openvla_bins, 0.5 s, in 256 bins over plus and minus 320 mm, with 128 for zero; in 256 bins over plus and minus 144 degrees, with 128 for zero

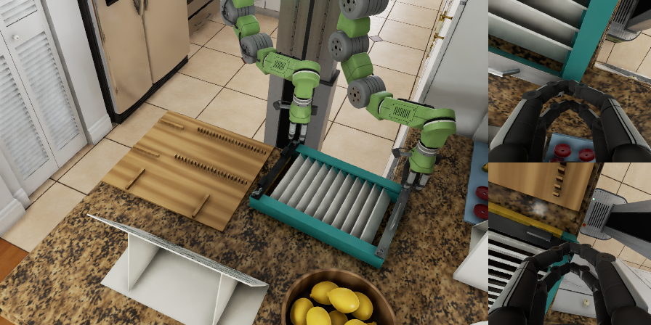R 181 -92 1431, -3 69 73, 12 -72 68, 0, tips 18 -4 145, 18 5 146, -18 5 146, -18 -4 146. L 525 67 1307, -3 69 72, 18 -70 69, 0, tips 19 3 146, 18 -6 146, -18 -4 146, -18 5 146. Base. Camera 1053, 3 -69 -72

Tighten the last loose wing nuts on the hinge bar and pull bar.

128 130 130 129 93 91 0 128 128 128 128 128 128 128 128 128 128 128 128 127 129 129 127 160 162 0 128 128 128 128 128 128 128 128 128 128 128 128 128 128 128
